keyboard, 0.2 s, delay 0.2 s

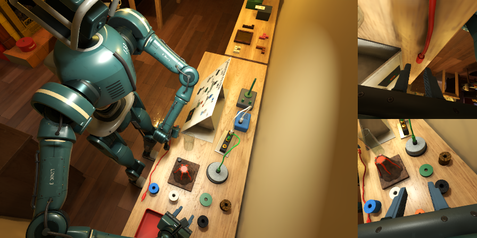R 14 841 87, 42 70 57, 80 0 -59, 44. L -39 957 553, 27 71 66, -93 3 36, 28. Base. Camera 996, -1 85 53, 100 1 0

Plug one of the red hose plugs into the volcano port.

L> a1 f8
